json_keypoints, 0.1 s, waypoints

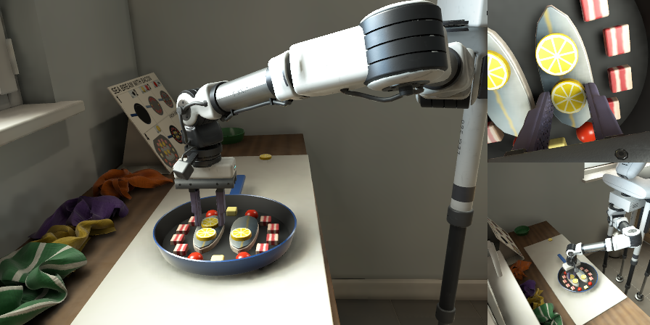R 703 117 45, 0 0 -100, 100 0 0, 35. Base. Camera 538 806 391, 12 -94 -31, -99 -11 -6
{"arm": {"points": [702.4, 117.0, 165.4, 675.5, 116.7, 45.3, 730.2, 117.0, 45.5]}, "base": [0.0, 0.0, 0.000]}

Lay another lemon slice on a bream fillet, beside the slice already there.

{"arm": {"points": [702.2, 117.2, 165.9, 666.3, 116.8, 45.8, 739.1, 117.2, 46.1]}, "base": [-0.3, -0.4, 0.000]}
